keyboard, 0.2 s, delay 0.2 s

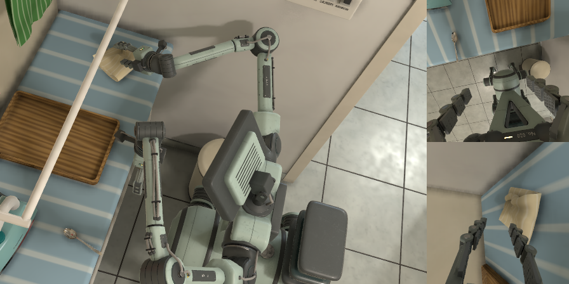R -63 1440 1098, -61 57 55, 41 82 -40, 54. L 37 1312 595, 0 100 0, 23 0 97, 116. Camera 2393, 16 87 47, 98 -18 0

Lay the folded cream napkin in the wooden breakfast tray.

R> d16 f17 s9 q1
